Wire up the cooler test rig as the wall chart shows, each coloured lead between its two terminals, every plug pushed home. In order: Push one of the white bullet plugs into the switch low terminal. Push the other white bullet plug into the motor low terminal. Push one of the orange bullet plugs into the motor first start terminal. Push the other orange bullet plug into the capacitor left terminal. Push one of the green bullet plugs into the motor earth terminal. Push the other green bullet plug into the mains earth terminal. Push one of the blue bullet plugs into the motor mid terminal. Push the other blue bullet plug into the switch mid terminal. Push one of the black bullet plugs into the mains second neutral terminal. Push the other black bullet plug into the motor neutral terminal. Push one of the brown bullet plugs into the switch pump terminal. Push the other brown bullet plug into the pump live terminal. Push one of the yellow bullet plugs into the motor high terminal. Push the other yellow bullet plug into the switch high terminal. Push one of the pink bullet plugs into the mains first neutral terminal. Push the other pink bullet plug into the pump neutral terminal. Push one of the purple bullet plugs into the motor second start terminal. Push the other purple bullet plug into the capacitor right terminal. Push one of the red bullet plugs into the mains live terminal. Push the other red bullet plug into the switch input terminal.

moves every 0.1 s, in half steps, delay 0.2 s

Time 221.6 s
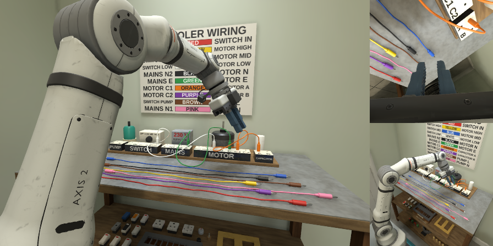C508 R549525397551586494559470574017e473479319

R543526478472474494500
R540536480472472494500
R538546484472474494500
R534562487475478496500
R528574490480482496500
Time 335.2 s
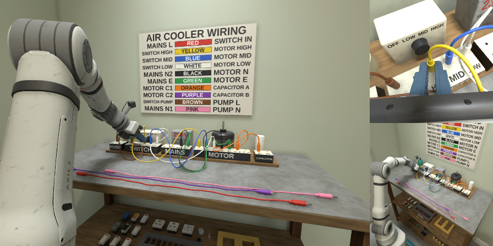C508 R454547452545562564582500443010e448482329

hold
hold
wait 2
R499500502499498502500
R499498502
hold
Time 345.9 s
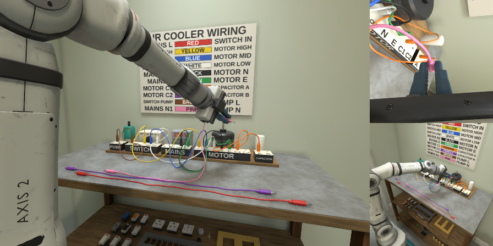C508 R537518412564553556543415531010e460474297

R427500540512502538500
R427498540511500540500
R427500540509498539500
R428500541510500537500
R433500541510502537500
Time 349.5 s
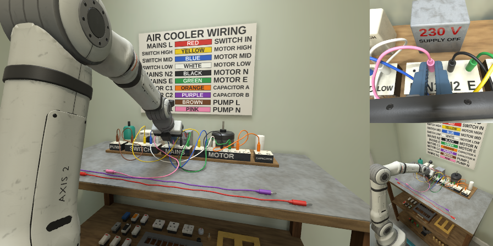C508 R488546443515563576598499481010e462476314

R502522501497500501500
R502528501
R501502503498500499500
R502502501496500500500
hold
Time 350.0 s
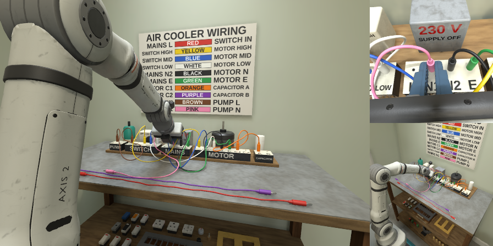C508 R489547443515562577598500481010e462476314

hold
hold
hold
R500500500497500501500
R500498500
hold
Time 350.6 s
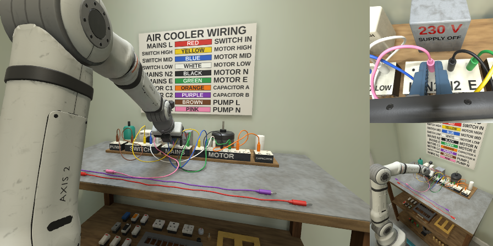C508 R489547443515563576598500481010e462476314

hold
hold
R501498498500500500514
R501498498500500500507
hold
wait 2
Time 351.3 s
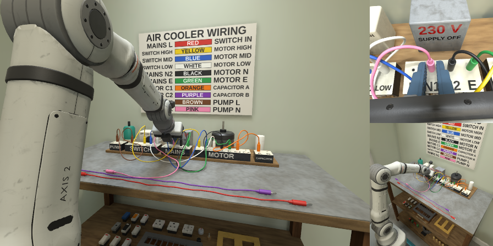C508 R489547443515564576598500481019e462476314

hold
R498496499
R496484486
R494470472
R491454457497504505500
R490446451493510512500
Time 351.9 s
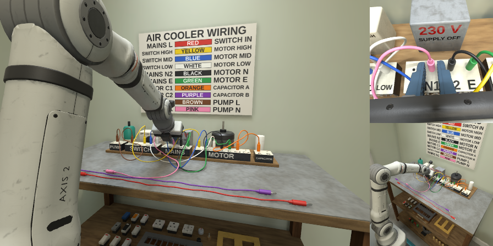C508 R488546442515564575598500481017e462476313

R490446454488516518500
R492454464485520524500
R493462474483524527500
R493464476483524527500
R491466475483522527500
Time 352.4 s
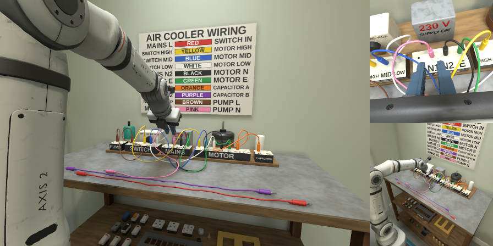C508 R486533431514571569595510471017e460474302

R489468474483522527500
R486472470483524527500
R481478467483524527500
R474486464484524526500
R471492462484522526500
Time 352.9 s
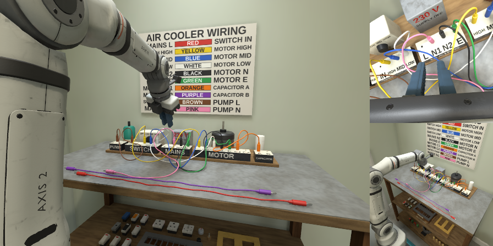C508 R483524424508583556582526449017e460474302

R471496462483522527500
R470498463485522528500
R468502463483524527500
R466504462483524527500
R467506464483522527500
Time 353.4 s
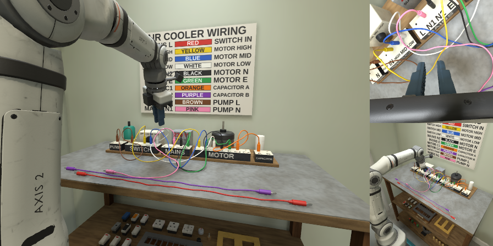C508 R476522415498590543562535430017e459474300

R469506465485522528500
R469508465483524527500
R467508464483524527500
R466510466483522527500
R466510466485522528500
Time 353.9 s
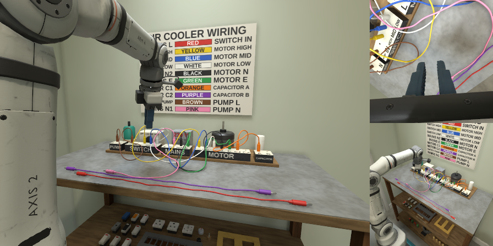C508 R468523406483593532537536414017e459474297

R468514467483522527500
R467518469483522527500
R469522472483524527500
R470524475483524527500
R473526479485524528500
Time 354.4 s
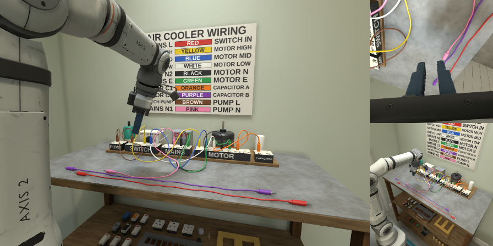C508 R459526397466591523510528405017e458473294

R475530482485522528500
R478534486483522527500
R478542491484522526500
R480552496485522524500
R482558500489518521500
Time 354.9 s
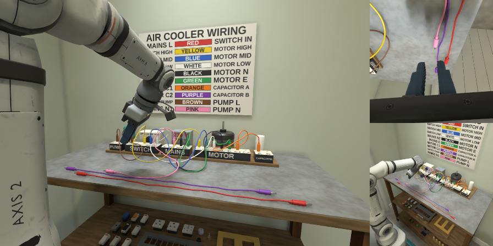C508 R452534392449584520484514402017e458473293

R486560501492510514500
R490556502497504505500
R493534501
hold
R500500500
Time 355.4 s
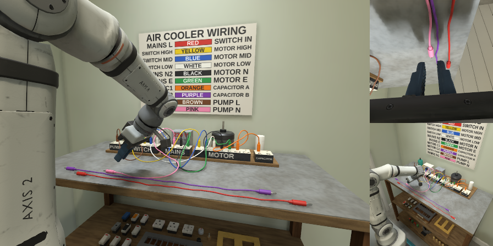C508 R448548392439577520471502404017e459474297

hold
R497502501
R485512508
R470524514
R463530514
R465528511
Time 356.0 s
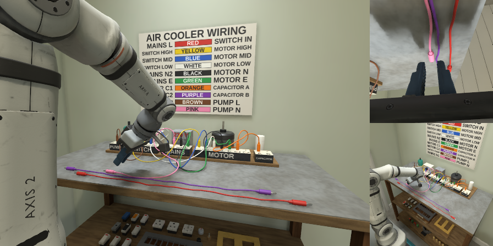C508 R447550393439577520471502404017e459474298

R476522507
R486518506
R494510503
R499504506
R501500507
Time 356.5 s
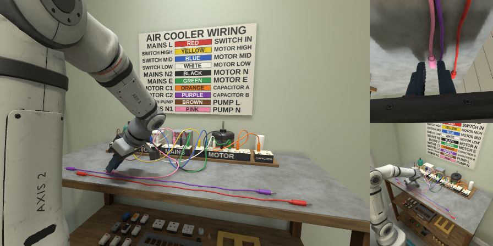C508 R439557396439577520471502404017e459474301

R502500508
R503504504
R502508501
R500508500
hold
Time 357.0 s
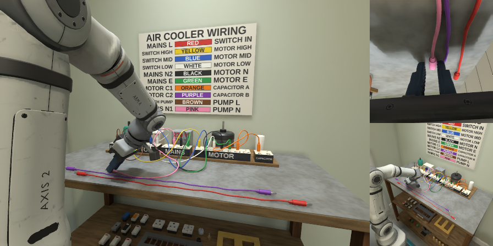C508 R440558397439577520471502404017e460474303

hold
R500500500499500502483
hold
R500502500500500500500
hold
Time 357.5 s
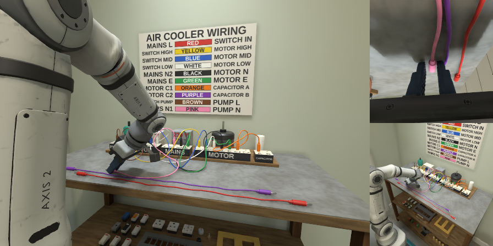C508 R440559397439576520471501404013e460474304

hold
hold
R500474500
R499444502503498499500
R502416508511494497500
R503408520519490494500
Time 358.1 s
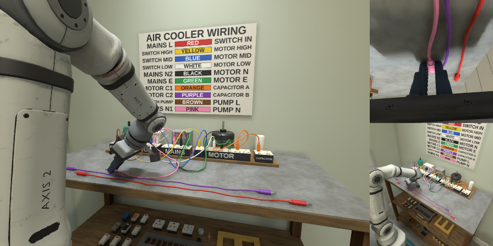C508 R440557397439577520471501404010e460474303

R505410534526488493500
R502416547533484493500
R504422556537482495500
R503426563537484495500
R501434566536484496500
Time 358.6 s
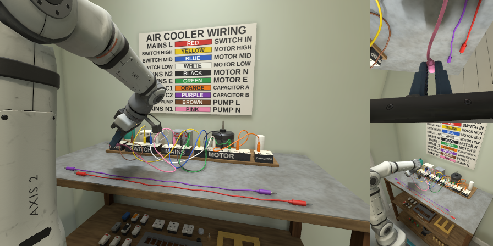C508 R440535403441575528480520404010e459474298

R497444566536484496500
R496460568536484496500
R494470567536484496500
R494484567536484492500
R494494562535486485500
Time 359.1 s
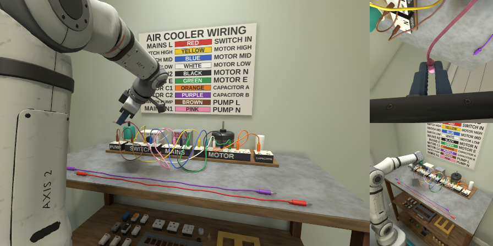C508 R440520420438567542496550414010e460474305

R493498555532490478500
R494500549529492475500
R494500542525494470500
R492500536521494468500
R490498531519496465500
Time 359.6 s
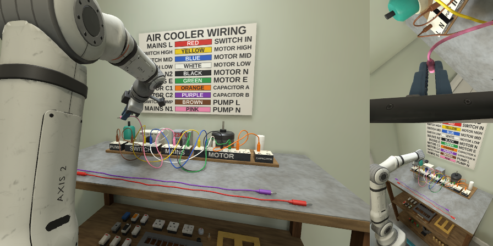C508 R438518435442562553514572432010e460476313

R491498529515496463500
R490498527511496463500
R489500526509496462500
R488500527507498461500
R488498527503500461500
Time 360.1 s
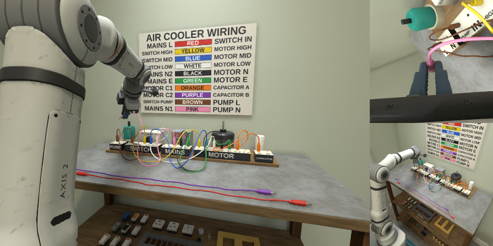C508 R436518443460569560541573445010e458477316

R489500528503502461500
R490500527503500461500
R489500526503498461500
R490500527503496461500
R490500527503494461500
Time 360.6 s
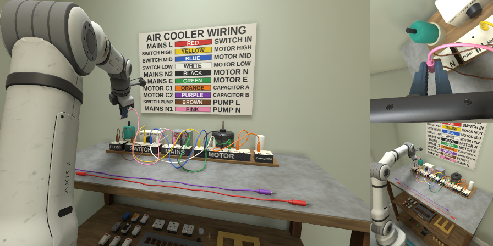C508 R433518450485576563564556448010e453479322

R491500525503492461500
R491500525505490462500
R494500524506490463500
R497498523506488463500
R495502522506488463500
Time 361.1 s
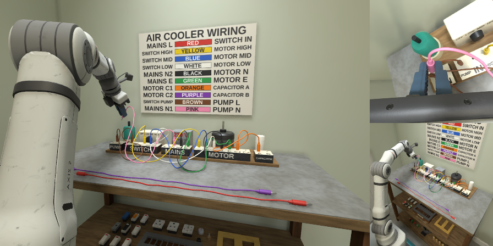C508 R430519457508576565583532453010e448482330

R497514519508484464500
R496532516508482468500
R500562509506482476500
R498586504502482488500
R498590495502488496500
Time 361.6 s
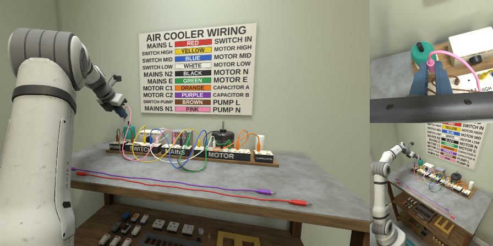C508 R430522462522567571594506466010e444484333

R499572486
R496546478500498500500
R493524476
R496508482
hold
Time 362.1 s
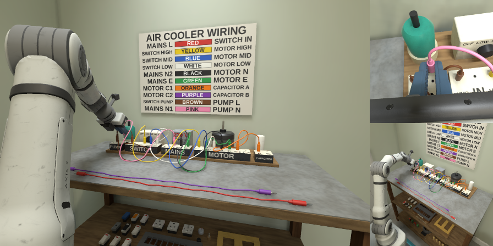C508 R429541460519564574597501474010e444483331

hold
hold
hold
R498500499
R497504501
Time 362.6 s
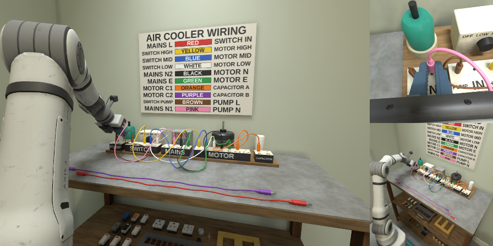C508 R429542458519564574597500475010e445482329

R497510501
R497512501
R498512499
R500510500
R500512500
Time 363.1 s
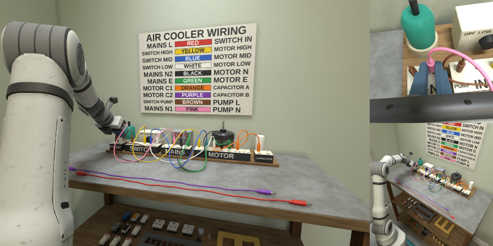C508 R428544458519564574597500474010e444482330

R499514502
R498514499
R498514499
R498516499
R500520500
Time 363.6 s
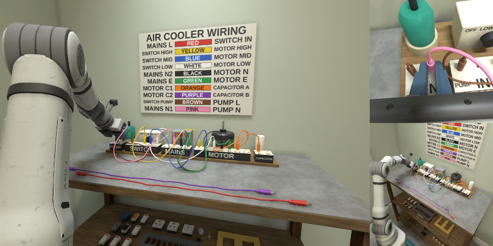C508 R428546458520564575597500474010e444483331

R499522502
R499524502
R499522502
R499528502
R499502502498500499500
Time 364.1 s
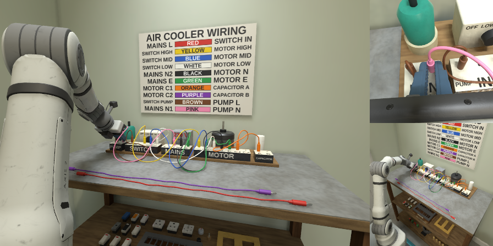C508 R428547458520563575597501475010e444483331

R499502502496500500500
hold
R499502502499500502500
hold
hold
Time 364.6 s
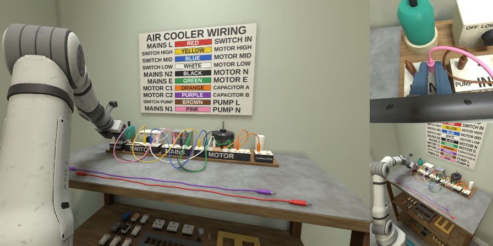C508 R428547458520563575597500474010e444483331

R500500500497500501500
hold
R500498500
hold
hold
hold
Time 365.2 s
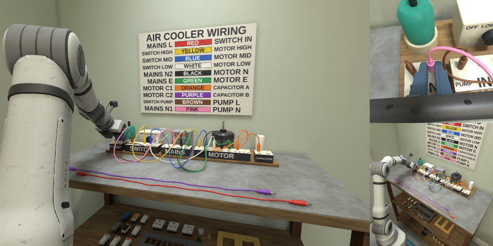C508 R428547458520564574597500474010e444483331

R500498500500500500514
R500498500500500500507
hold
hold
hold
hold
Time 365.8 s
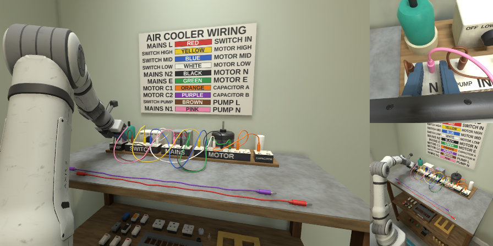C508 R428547458519564574597500474020e444483331

R499498497
R496486486
R492472473
R488454459497504505500
R486448454494508511500
R489446458491514518500
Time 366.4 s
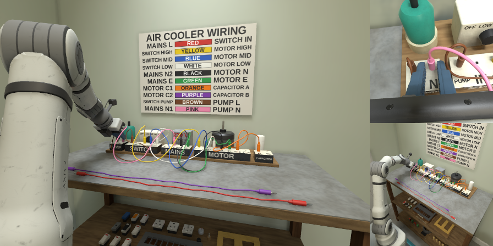C508 R427544456520564574597500474017e444482328

R490454463487520525500
R493462471483522527500
R493464474483522527500
R493466474483522527500
R492468473483522527500
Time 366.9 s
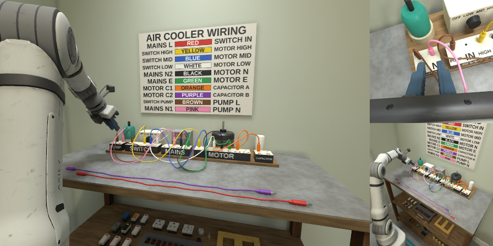C508 R424532445517574565591513461017e446479321

R493472467484522526500
R495478463484522526500
R496484457485522528500
R497490455485520528500
R498494453483520527500
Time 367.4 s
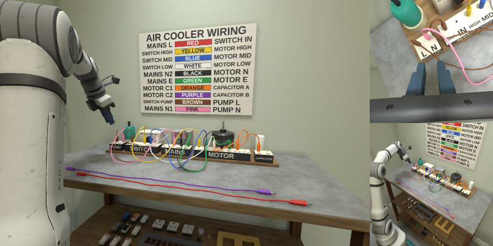C508 R422524438510585551577526442017e447479321

R496498452483522527500
R498502453483522527500
R498504452484522526500
R498504452484522526500
R496506452485522528500
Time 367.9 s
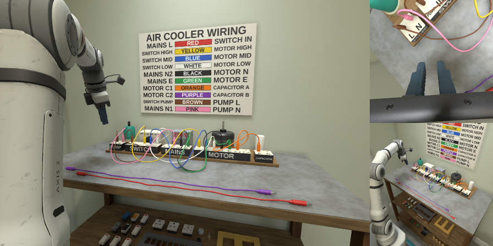C508 R421523426496592538556534424017e450477316

R498506453485522528500
R496506452483520527500
R495508454483520527500
R496510457483522527500
R496514457484522526500
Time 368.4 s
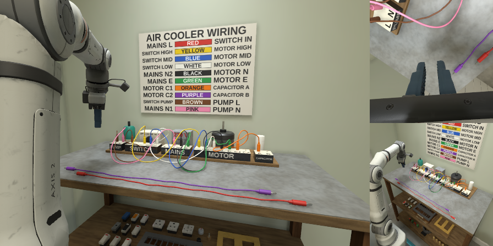C508 R421524414480594528532533411017e453475308

R495516459484522526500
R494520460485522528500
R493526467485522528500
R491532470483520527500
R490534476483520527500
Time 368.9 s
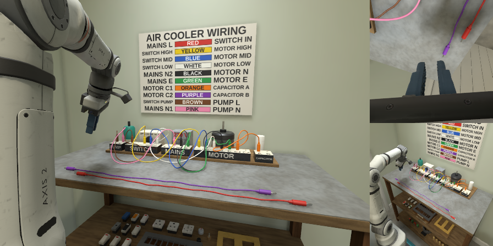C508 R420527403462590521506525403017e456474300

R489536483483522527500
R487542486486522526500
R486552492488520523500
R486560497490516519500
R486560501492510511500
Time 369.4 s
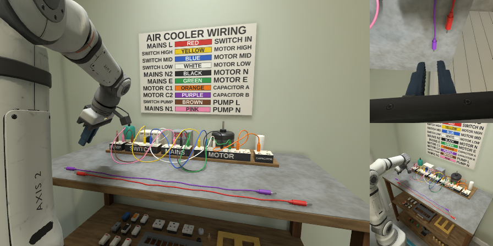C508 R417537398445581518483510402017e457474297

R487552502
R493532501499500502500
hold
hold
hold
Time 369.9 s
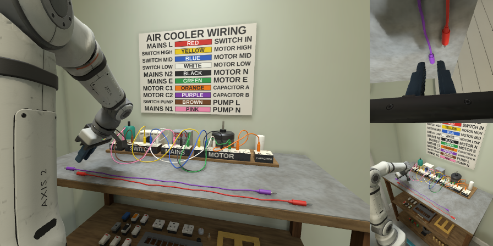C508 R414549398439577518475502403017e456474301

R486504504
R475508509
R468512510
R468512508501498498500
R467518507
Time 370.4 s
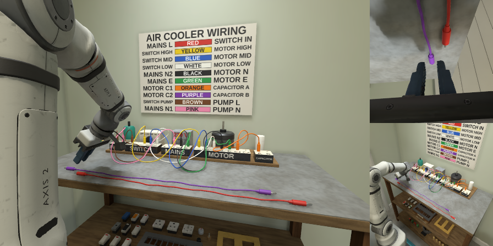C508 R411551399438577517475502403017e456474302

R466524509
R474524507
R485520503
R495516502
R497510501
